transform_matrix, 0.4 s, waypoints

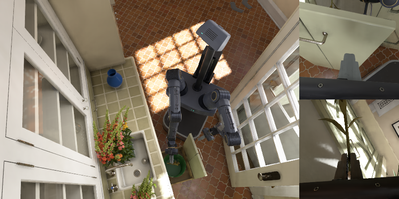R 615 94 634, 83 46 -32, -31 86 41, 5. L 321 226 710, 56 -43 -71, -60 -80 0, 0. Camera 869 100 2443, -35 -25 -90, -50 87 -4
right matrix: -0.460 -0.310 0.832 0.615 0.247 0.855 0.455 0.094 -0.853 0.415 -0.317 0.634; gripper: 0.005
left matrix: 0.566 -0.602 0.564 0.321 -0.425 -0.799 -0.426 0.226 0.706 0.001 -0.708 0.710; gripper: 0.000

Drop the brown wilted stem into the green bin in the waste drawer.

right matrix: -0.460 -0.309 0.832 0.617 0.247 0.856 0.455 0.092 -0.853 0.415 -0.317 0.633; gripper: 0.045
left matrix: 0.566 -0.602 0.564 0.321 -0.426 -0.799 -0.426 0.226 0.706 0.001 -0.708 0.710
